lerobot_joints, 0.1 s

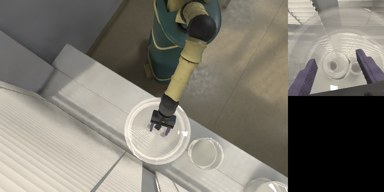R joints 21 34 -11 100 32 12 151, 611 -305 349, 52 -28 -81, -48 -88 0, 68. Torso joints 805. Camera 590 -379 1408, -16 4 -99, 23 97 0
{"j1.pos": 21.1, "j2.pos": 34.2, "j3.pos": -11.5, "j4.pos": 99.9, "j5.pos": 32.0, "j6.pos": 12.0, "j7.pos": 151.0, "grip.pos": 62, "t1.pos": 805.0}

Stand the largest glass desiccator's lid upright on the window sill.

{"j1.pos": 21.0, "j2.pos": 34.2, "j3.pos": -11.6, "j4.pos": 99.8, "j5.pos": 32.0, "j6.pos": 12.1, "j7.pos": 151.1, "grip.pos": 25, "t1.pos": 805.0}
